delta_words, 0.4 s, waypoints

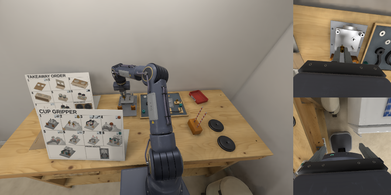R 406 432 -90, 0 100 0, 11 0 -99, 110. L -174 593 615, 0 100 0, 100 0 8, 12. Base. Head 84 45. Camera 686, 0 71 71, 100 0 0

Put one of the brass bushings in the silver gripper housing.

R right 0 tipaway 0 L left 1 down 6 close 12 B500500500
